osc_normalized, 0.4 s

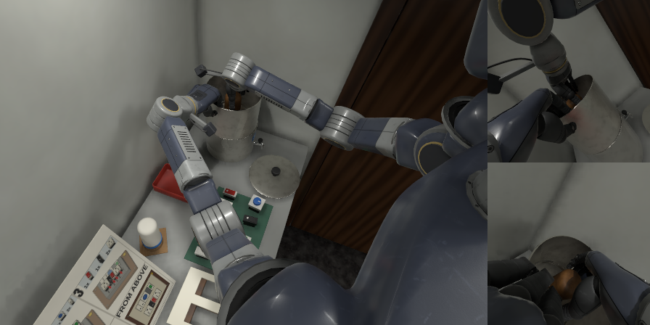R 647 -216 946, 0 -1 -100, 69 -72 0, 73, tips 14 2 124, 21 91 126, 4 91 125, -12 91 121, -27 92 108. L 626 -128 970, 15 -44 -89, -28 84 -46, 0, tips 15 -39 124, 21 -54 125, 4 -55 124, -13 -65 120, -27 -77 109. Base. Camera 100 284 1638, 40 -43 -81, -64 -76 9

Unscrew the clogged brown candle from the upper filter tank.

[0.004, 0.000, 0.001, 0.000, 0.000, 0.000, -0.32, 0.006, 0.031, 0.000, 0.000, -0.024, 0.000, 0.000, -0.036, 0.000, 0.000, -0.032, 0.000, 0.000, -0.047, 0.008, 0.000, 0.000, 0.000, 0.000, 0.000, 0.000, 1.00, 0.000, 0.000, 0.000, 0.000, 0.000, 0.000, 0.000, 0.000, 0.000, 0.000, 0.000, 0.000, 0.000, 0.000, 0.000, 0.000, 0.000, 0.000]
